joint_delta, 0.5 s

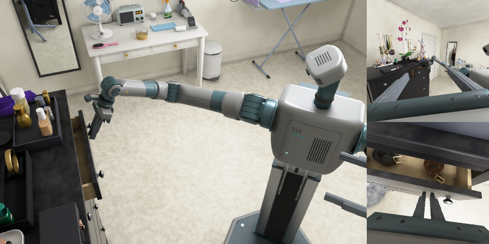R joints -44 67 77 91 -116 92 14, 337 -881 48, 37 -31 -88, -65 -76 0, 14. L joints 68 34 -17 116 -56 68 -2, 458 71 396, -13 -99 -7, -98 12 15, 128. Torso joints 848. Camera 1119 -62 1085, -67 -31 -67, -42 91 0

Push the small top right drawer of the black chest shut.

R515577423380499420520501 L500500501501501500501500
